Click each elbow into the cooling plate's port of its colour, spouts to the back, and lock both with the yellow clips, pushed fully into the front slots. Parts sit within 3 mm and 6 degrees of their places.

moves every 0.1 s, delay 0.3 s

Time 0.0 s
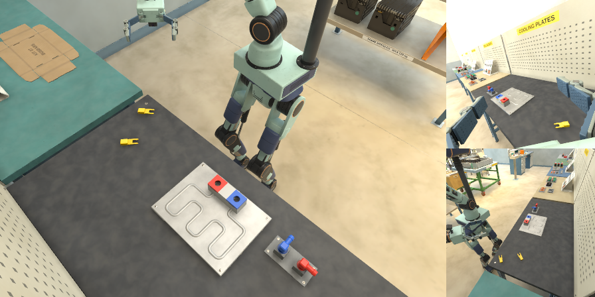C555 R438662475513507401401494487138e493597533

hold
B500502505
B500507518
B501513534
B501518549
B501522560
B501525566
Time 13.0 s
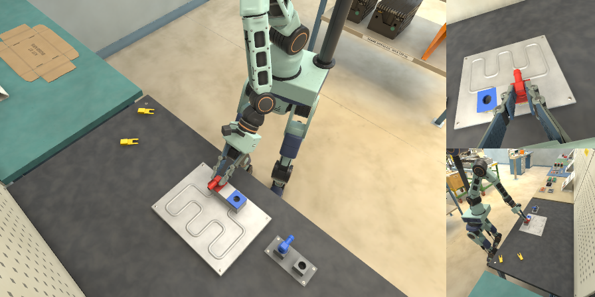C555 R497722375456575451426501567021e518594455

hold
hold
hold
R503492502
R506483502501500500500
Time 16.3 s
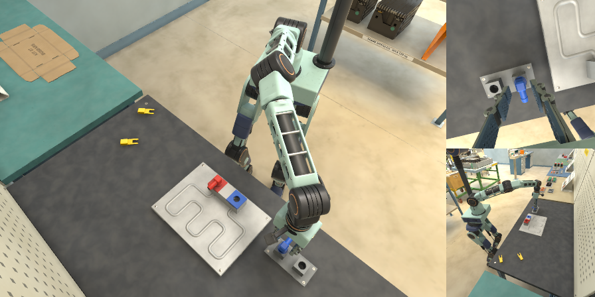C555 R544721320500600500427500568044e532640407

hold
R499501500
hold
R500500500500500500469
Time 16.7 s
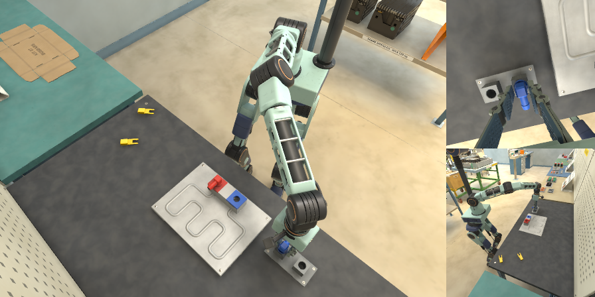C555 R544727320500600500427500568031e532643406

hold
hold
hold
hold
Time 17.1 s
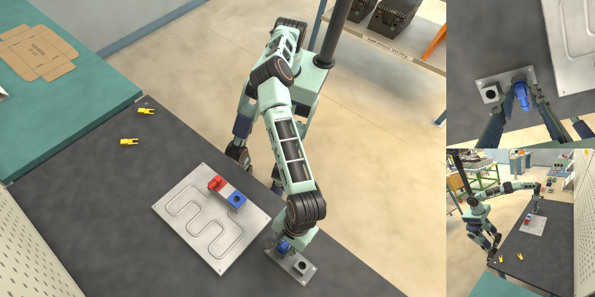C555 R544727320500600500427500568026e531643406

hold
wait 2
R500494500
R500487500
R499478500
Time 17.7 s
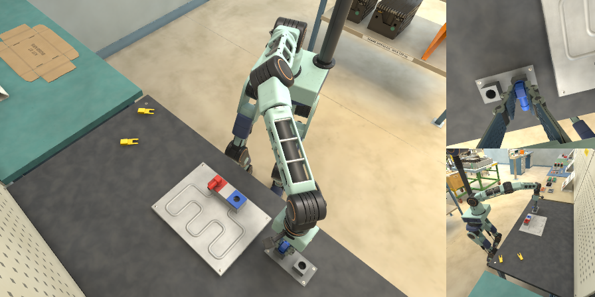C555 R544727320500600500427500568021e531643406

R500473500
R500473500
R501478500
R500488500
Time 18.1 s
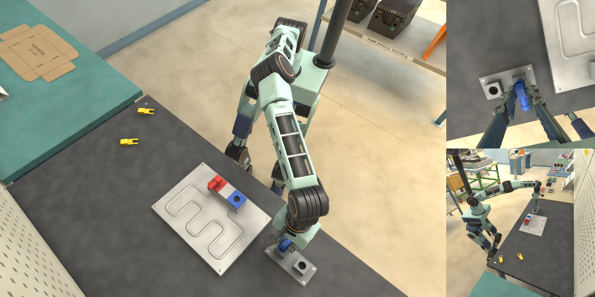C555 R544720320500600500427500568021e532641407

R500496500
hold
hold
R499500503500495500500
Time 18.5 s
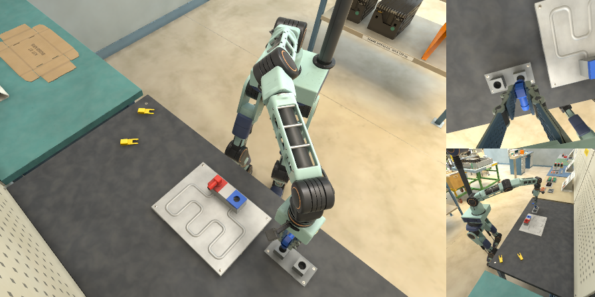C555 R544713320500600500427500568021e533638407

R496500505500489500500
R492499508500480500500
R490499511500474500500
R490499512500471499500
R489499513500469499500
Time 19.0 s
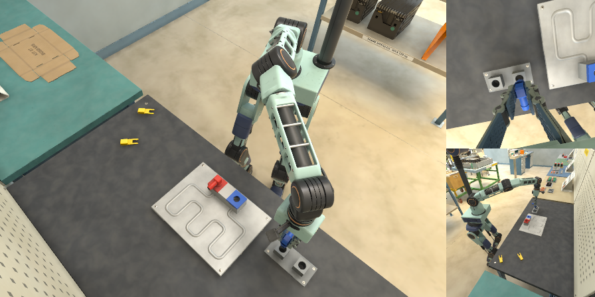C555 R543713321500600500422500562021e532637408

R489498513500469499500
R489498513500470500500
R489498513500469500500
R489498513500469500500
